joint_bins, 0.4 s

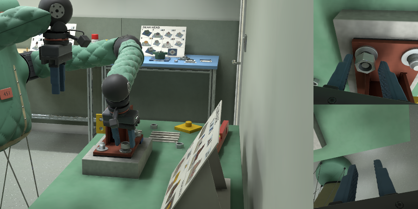R joints 125 71 -99 103 -73 111 26, 659 -520 336, 0 0 -100, 14 -99 0, 28. L joints 104 -4 -100 76 -80 100 -17, 749 -251 104, 2 31 -95, -100 8 0, 44. Torso joints 553. Camera 1267 -1611 602, -28 93 -24, 96 29 2

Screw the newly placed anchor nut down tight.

128 128 128 128 128 128 128 65 126 127 129 118 143 133 180 101 128
